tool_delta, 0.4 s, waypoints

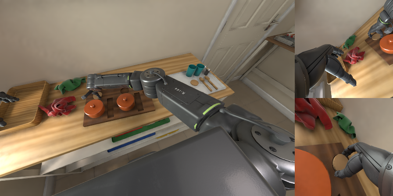R -333 523 387, 0 100 1, -75 -1 66, 54, tips 12 6 105, 20 71 105, 5 73 105, -8 35 50, -17 34 45. L -476 302 157, 0 100 0, 34 0 -94, 81, tips 13 10 103, 18 -89 104, 3 -90 105, -11 -90 102, -24 -88 86. Base. Head -20 55. Camera 1413, 0 82 57, 100 0 0

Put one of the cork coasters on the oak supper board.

R500500501500500500506t500498500i500504500m500503500r500499501l500500500 L500500500500500500500 E501500
